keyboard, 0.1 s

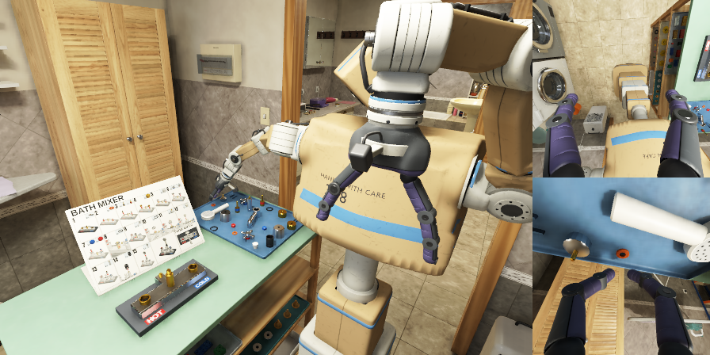R -264 707 1339, -49 85 19, -37 0 -93, 17, tips 0 -17 146, 0 17 147. L 146 225 336, -1 100 -1, -77 0 63, 126, tips 0 75 146, 0 -74 147. Base. Camera 759, 0 40 91, 100 -1 0

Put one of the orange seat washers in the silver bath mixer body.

-
